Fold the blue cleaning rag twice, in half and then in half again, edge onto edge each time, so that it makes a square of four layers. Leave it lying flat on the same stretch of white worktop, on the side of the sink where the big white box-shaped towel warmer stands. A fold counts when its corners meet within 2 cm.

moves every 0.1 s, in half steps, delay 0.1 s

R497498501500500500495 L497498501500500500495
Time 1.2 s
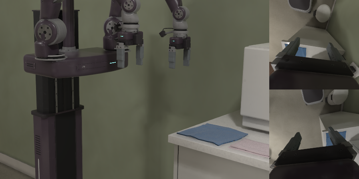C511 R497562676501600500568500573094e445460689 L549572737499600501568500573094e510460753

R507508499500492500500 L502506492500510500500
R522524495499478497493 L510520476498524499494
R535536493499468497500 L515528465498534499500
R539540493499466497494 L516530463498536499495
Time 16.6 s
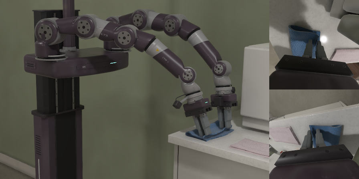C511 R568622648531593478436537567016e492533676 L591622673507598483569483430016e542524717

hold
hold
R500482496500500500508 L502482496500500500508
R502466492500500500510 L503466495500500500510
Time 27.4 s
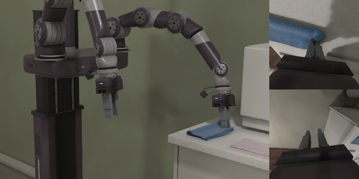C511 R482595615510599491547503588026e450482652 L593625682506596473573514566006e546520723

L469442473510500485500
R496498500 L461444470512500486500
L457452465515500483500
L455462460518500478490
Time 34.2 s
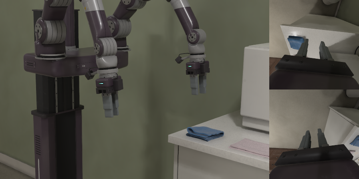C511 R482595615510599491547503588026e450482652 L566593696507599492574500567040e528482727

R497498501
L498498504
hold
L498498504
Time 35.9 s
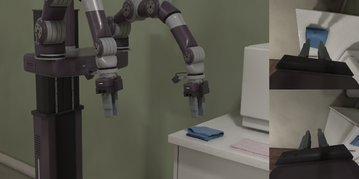C511 R481595614510599491547503588026e450482652 L561609655510599497574495567030e523512701

L496506485498500499497
L499498502498502499497
hold
L499498502498500499500
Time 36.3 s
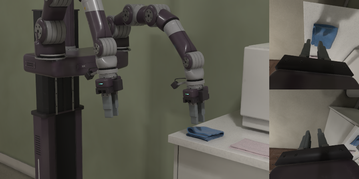C511 R481595614510599491547503588026e450482652 L560611651511599496574494567027e522513700

hold
hold
hold
hold
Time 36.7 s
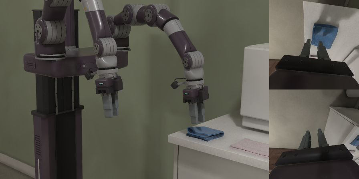C511 R481596614510599491547503588026e450482652 L560611651511599496574494567027e522513700

L496506503505502489500
L493516501510502476500
L492520498512502470500
L492518498512502470500
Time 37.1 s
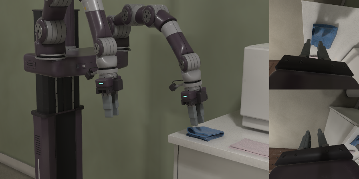C511 R481595615510599491547503588026e450482652 L559613651522598501573483566027e518516697

L496518500512502470500
L499520502512502470503
L501524503511502474500
L503528504508502479500
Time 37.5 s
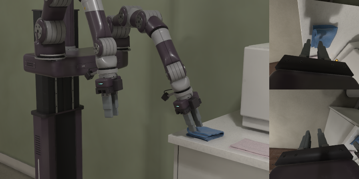C511 R481595614510599491547503588026e450482652 L559618650541591509569463562030e512523693

L501530503504502487500
L500528504
L498518504
hold
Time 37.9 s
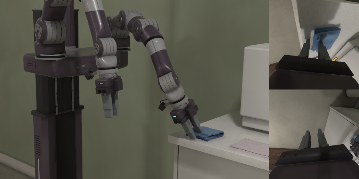C511 R481595614510599491547503588026e450482652 L559623650548587511566456560029e510529692

hold
hold
L500506504500500500491
L500504504500500500481
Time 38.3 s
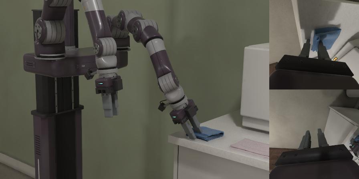C511 R481595615510599491547503588026e450482652 L559623650548587511566456560029e510529692

hold
hold
hold
hold
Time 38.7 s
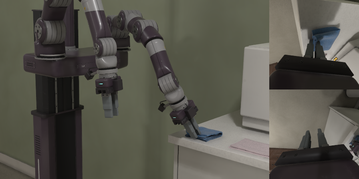C511 R481596614510599491547503588026e450482652 L559623650548587511566455560011e510529692

L501500503499500502495
L501500503499500502495
hold
hold
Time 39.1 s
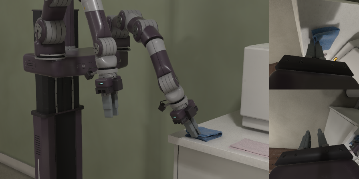C511 R481595614510599491547503588026e450482652 L559623650548587511566456560007e510529692

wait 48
L504488506496500503500
L507474508493500505500
L508466511494500508500
L506464510495500506490
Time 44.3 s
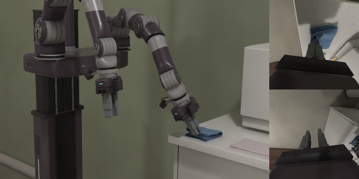C511 R481596614510599491547503588026e450482652 L560619651545589508568460562006e512522694

L502476505496500505500
L500490504
hold
hold
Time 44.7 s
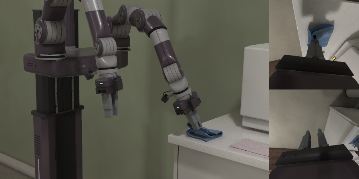C511 R481595614510599491547503588026e450482652 L561616652543590506569463562005e513519695

hold
hold
L491500496510500489500
L485504490519500480500
L485516490516500481500
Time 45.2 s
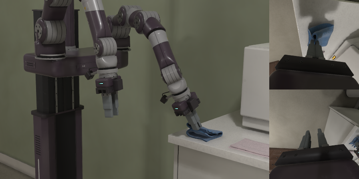C511 R481595615510599491547503588026e450482652 L559617650549587512566454560005e510523693

L488522492508500488511
L491514496
L493500496501502498500
hold
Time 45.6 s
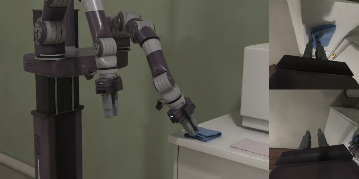C511 R481596614510599491547503588026e450482652 L557620648553583516564449558016e507530691

hold
hold
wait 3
L501498503
hold
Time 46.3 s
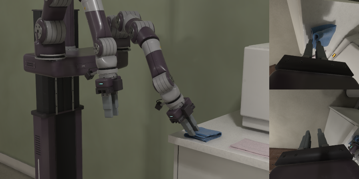C511 R481596614510599491547503588026e450482652 L557620648553583516564448557016e507530691

hold
L493486496500500500511
L488474492496500503512
L490466493488500512500
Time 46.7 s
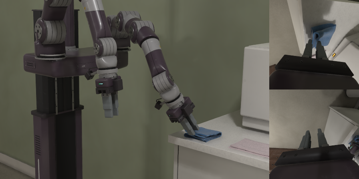C511 R481596614510599491547503588026e450482652 L556617647553584515564449558028e506528691

L497466501481500520500
L508464511479500525500
L516466517479498525500
L514476513486498515500
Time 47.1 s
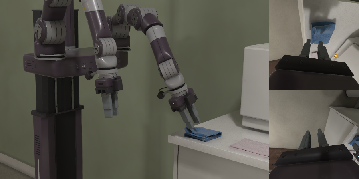C511 R481596614510599491547503588026e450482652 L557610648539592502570469564028e512514695

L504490506495500506500
L498498504
hold
L502500501502500501500
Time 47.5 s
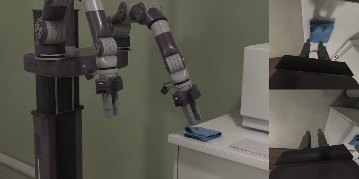C511 R481596614510599491547503588026e450482652 L558610649536593500571472565028e513512696

L509510495507498499500
L516524490513498497500
L516534490514498494500
L512538495514498494500
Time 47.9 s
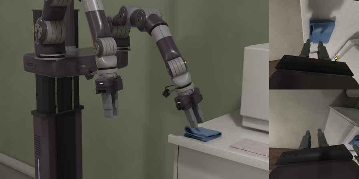C511 R481595614510599491547503588026e450482652 L561614647538592508570466563028e514523694

L506534501509498495500
L502528505
L503516508
L505508509
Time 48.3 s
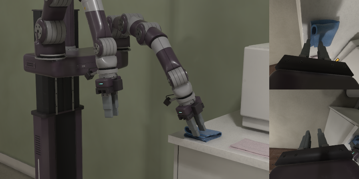C511 R481596614510599491547503588026e450482652 L562620647539591512568462562028e513532693

L508502511
L510500512
L509498509
hold
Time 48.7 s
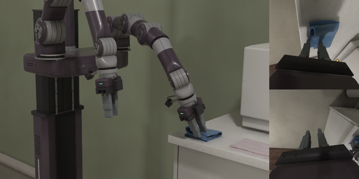C511 R481596614510599491547503588026e450482652 L564621648539591512568462562028e515532694

hold
hold
L497498501491500509495
L496502500485500517488
L497502501488500514500
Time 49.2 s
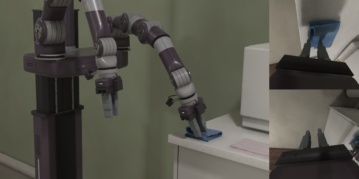C511 R481596614510599491547503588026e450482652 L563621648534594507570470564016e516529695

L497502501494500508492
L494502499500500500500
L494502499504500495495
L494502499506500492500
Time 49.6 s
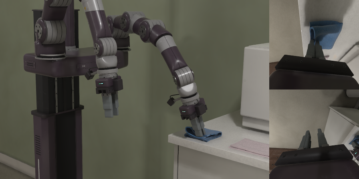C511 R481595614510599491547503588026e450482652 L563622647533594506571471564003e517530695

L496504503507500490500
hold
hold
hold
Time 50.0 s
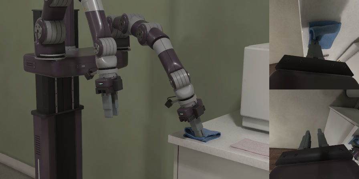C511 R481596614510599491547503588026e450482652 L562622647537593509570466563002e515532694

L500492504
L502482505
L503478508
L503476508
L502484505
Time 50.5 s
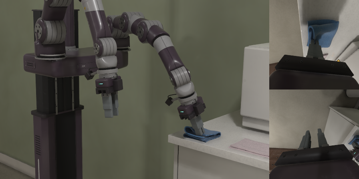C511 R481596614510599491547503588026e450482652 L563619647537593509570466563002e515527694

hold
L498498504
hold
hold
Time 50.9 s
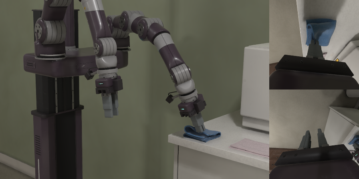C511 R481596614510599491547503588026e450482652 L563618648536593509570466563002e515527694

L496500503503500499500
L493504501504500497513
L490504497503500495500
L491498496503500495517
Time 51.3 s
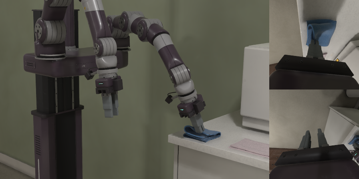C511 R481595614510599491547503588026e450482652 L562619647537592511569464563015e514529693

L490496497
L490498497
L494506499
L497514501
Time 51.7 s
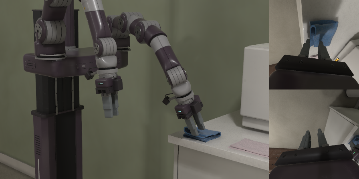C511 R481595614510599491547503588026e450482652 L560619646539591512569462562030e513531693

L501514503
L502510505
L508506511
L513502515
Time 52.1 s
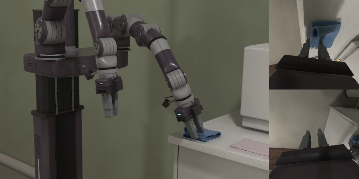C511 R481596614510599491547503588026e450482652 L561622646539591512569462562030e513533693

L513498515
L511496514
L506496510
L502498505
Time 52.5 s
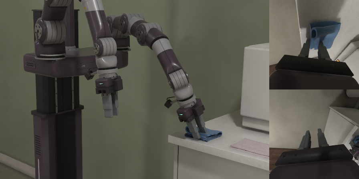C511 R481596614510599491547503588026e450482652 L563622648539591512569463562030e515531694

hold
hold
L499496502499500502490
L499496502498500504490
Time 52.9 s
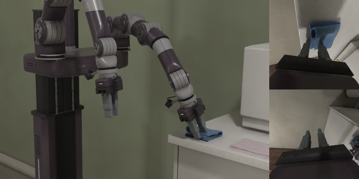C511 R481596614510599491547503588026e450482652 L563622648539591512569463562030e515532694

L498498504497500501490
L496502503498500499490
L497502501500500500500
L497502501500500500495
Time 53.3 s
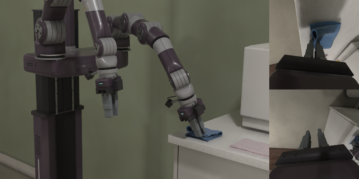C511 R481595614510599491547503588026e450482652 L563622648538592511569464563011e515532694

L497504501500500500495
L496504503501500498500
hold
hold
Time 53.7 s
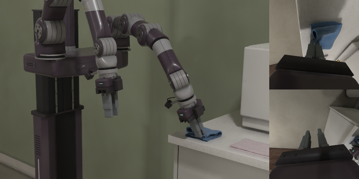C511 R481595614510599491547503588026e450482652 L563623648539591511569463562006e514533693

hold
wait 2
L502488505
L505476507498500504500
L507470508
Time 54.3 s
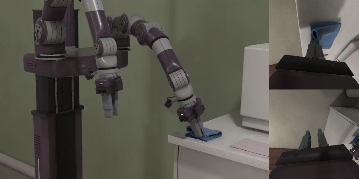C511 R481596614510599491547503588026e450482652 L563621648538592511569464563006e515530694

L505470509496500503490
L504480506
L500490504
hold
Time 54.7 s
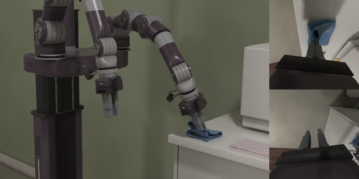C511 R481595615510599491547503588026e450482652 L564617649537592510569465563005e516525694

hold
hold
hold
L500500504492500512510
L500502504484500519506
